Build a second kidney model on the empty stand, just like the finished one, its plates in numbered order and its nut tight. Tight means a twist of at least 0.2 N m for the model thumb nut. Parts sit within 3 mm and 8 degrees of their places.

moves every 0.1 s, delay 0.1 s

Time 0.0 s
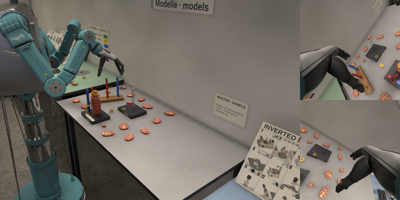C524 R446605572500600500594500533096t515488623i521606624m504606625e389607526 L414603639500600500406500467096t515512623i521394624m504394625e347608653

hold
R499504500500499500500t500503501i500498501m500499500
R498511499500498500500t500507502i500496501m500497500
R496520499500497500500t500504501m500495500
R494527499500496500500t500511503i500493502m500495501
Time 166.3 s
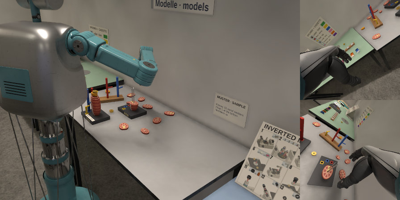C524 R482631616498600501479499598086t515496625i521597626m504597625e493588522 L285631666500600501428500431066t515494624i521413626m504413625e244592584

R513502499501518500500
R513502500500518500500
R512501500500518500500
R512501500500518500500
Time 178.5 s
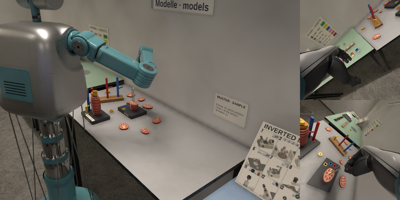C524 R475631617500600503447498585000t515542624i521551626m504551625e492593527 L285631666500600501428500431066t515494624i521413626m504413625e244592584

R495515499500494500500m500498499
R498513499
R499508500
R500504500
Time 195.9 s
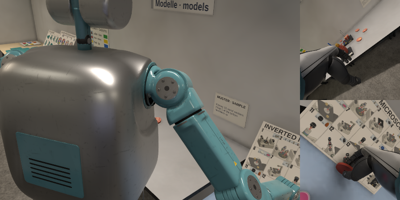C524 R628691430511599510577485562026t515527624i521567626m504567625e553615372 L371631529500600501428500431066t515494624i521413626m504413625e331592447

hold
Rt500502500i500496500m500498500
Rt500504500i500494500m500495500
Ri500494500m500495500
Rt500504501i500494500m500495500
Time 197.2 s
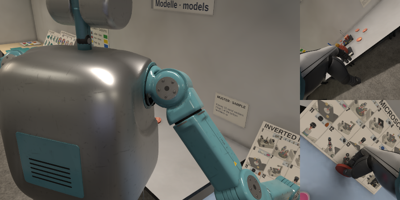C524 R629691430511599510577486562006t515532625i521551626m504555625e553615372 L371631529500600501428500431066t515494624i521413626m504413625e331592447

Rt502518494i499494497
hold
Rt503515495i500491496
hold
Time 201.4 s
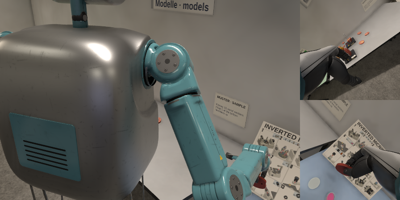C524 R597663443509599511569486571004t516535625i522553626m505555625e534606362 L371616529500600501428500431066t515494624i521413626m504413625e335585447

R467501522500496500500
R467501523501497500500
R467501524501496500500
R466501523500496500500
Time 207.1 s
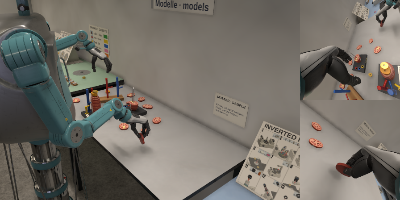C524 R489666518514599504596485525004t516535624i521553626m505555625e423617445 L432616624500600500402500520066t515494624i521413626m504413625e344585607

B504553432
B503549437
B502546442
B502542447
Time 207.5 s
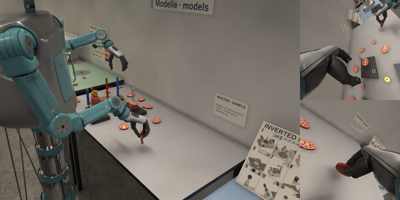C524 R489666519515599501599485506004t516535624i521553626m505555625e409617460 L454616633500600500408500539066t515494624i521413626m504413625e364585635

B502536454
B502531460
B501526467
B500520474
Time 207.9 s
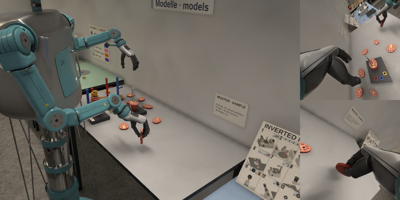C524 R489666519515599499599485493004t516535624i521553626m505555625e403617471 L469616637500600500414500551066t515494624i521413626m504413625e380585650

B500514482
B500508490
hold
hold
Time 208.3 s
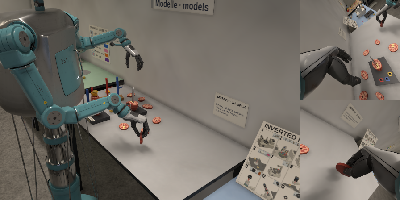C524 R489666519515599499598485489004t516535624i521553626m505555625e401617474 L473616638500600500416500554066t515494624i521413626m504413625e385585654

hold
Rm500497498
hold
hold
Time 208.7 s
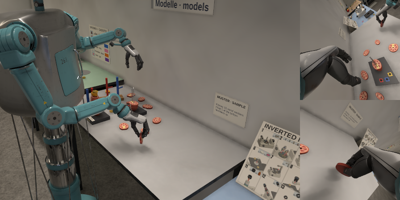C524 R489666519515599499598485489004t516535624i521553626m505555625e401617474 L473616638501600500416500554066t515494624i521413626m504413625e385585654

hold
R499502500500500498500
R499504501500500497500
R498507502499500495500
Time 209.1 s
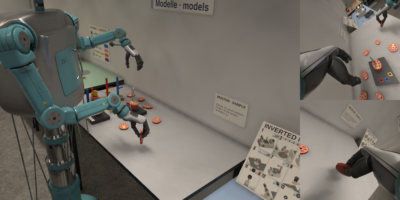C524 R489666519517598499598483489004t516535624i521553626m505555625e400617474 L473616638501600500416500554066t515494624i521413626m504413625e385585654

R497508503499500493500
R495510504499500492500
R496510504499500491500
R496511503499499490500
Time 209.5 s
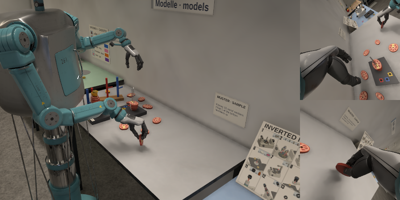C524 R488670520527596497596473490004t516535624i521553626m505555625e398618475 L473616638501600500416500554066t515494624i521413626m504413625e385585654

R496511503499499490500
R496511503499500491500
R496510504500500492500
R497508503500500493500
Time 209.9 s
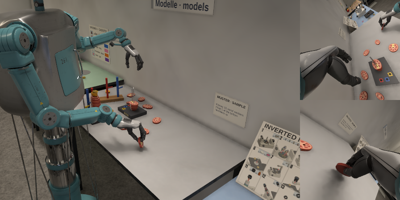C524 R486675522541591496591459491004t516535624i521553626m505555625e394618477 L473616638501600500416500554066t515494624i521413626m504413625e385585654

R499506502499500494500
R500504500
R500502500500499498500
hold
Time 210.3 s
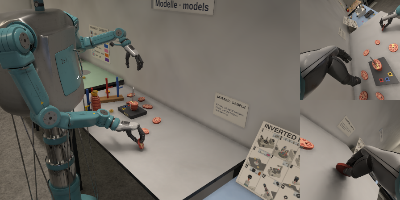C524 R486676522546589496588454491004t516535624i521553626m505555625e394618477 L473616638501600500416500554066t515494624i521413626m504413625e385585654

R500500500500500500500
R500500500
hold
Rt502511496i499492497m500498499
Rt501504499i500497499m500499500
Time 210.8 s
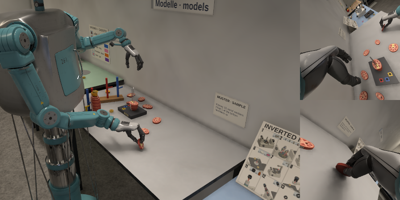C524 R486677522546589496588454491004t516535624i521553626m505555625e394618477 L473616638501600500416500554066t515494624i521413626m504413625e385585654

Rt500499500i500501500m500501500
Rt500499500i500501500m500501500
Rt500498500i500502500m500502500
Rt500498500i500502500m500503500
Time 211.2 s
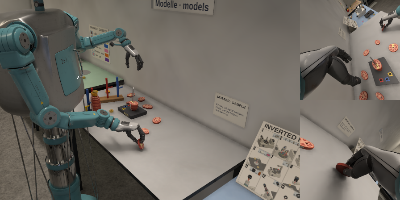C524 R486676522546589496588454491008t516533625i522555626m505556625e394618477 L473616638501600500416500554066t515494624i521413626m504413625e385585654

Rt500496500i500504500m500504500
Rt500498500i500504500
Rt500501500i500505500
Ri500503499m500501500
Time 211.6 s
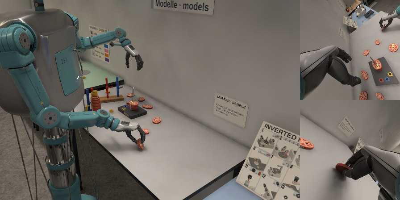C524 R486676522546589496588454491015t516530625i522559626m505560625e394618477 L473616638501600500416500554066t515494624i521413626m504413625e385585654

Rt499500499i500504499m500503500
Rt499495500i500507500m500507501
Rm500506500
hold
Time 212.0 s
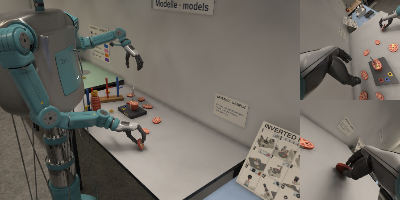C524 R486676522546589496588454491021t515529624i522565625m505565626e394618477 L473616638501600500416500554066t515494624i521413626m504413625e385585654

hold
hold
Rt500498500i499501500m500502500
Rt500493500i499507500m500507501
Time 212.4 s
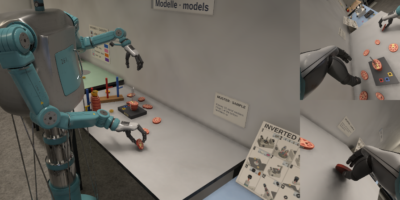C524 R486676522546589496588454491026t515526625i522568626m505567625e394618477 L473616638501600500416500554066t515494624i521413626m504413625e385585654

hold
Rm500505500
hold
hold
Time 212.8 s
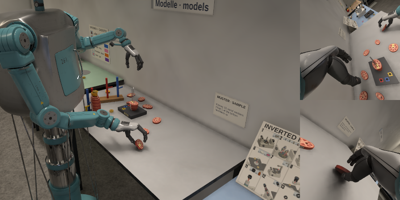C524 R486676522546589496588454491039t515520625i521574626m505574626e394618477 L473616638501600500416500554066t515494624i521413626m504413625e385585654

Rt500499500i500501500
Rt500493500i500506500m500506500
R499500500t500498500i500501500m500501500
R498500500t501494500i500505500m500505500
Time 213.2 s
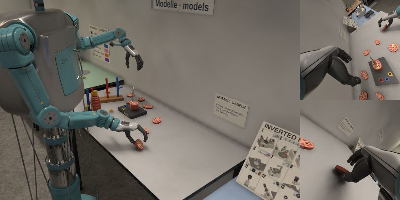C524 R486676522546589496588454491046t515516625i521578626m505577625e394618477 L473616638501600500416500554066t515494624i521413626m504413625e385585654

R498500500t501499500i500501500m500501500
R497500500t500493500i500507500m500507500
R497500500t500499500i500502500m500502500
R496499500t500494500i500506500m500506500
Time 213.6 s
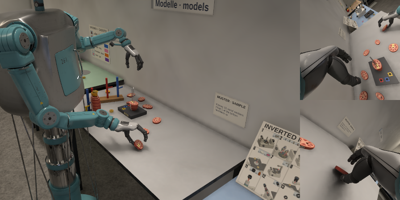C524 R485676522546589496588454491055t515512625i521582626m504582625e393619477 L473616638501600500416500554066t515494624i521413626m504413625e385585654

R496499500t500490500i500510500m500510500
R496499500t500485500i500515500m500515500
R497499500t500488500m500512500
hold
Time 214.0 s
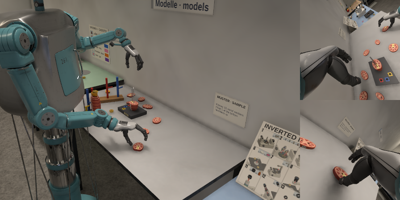C524 R483676522546589496588454491080t515500625i521595626m504594626e392619477 L473616638501600500416500554066t515494624i521413626m504413625e385585654

hold
hold
hold
R502492498500500502500 L500502493500499500500
R504484495501500505500 L501505485
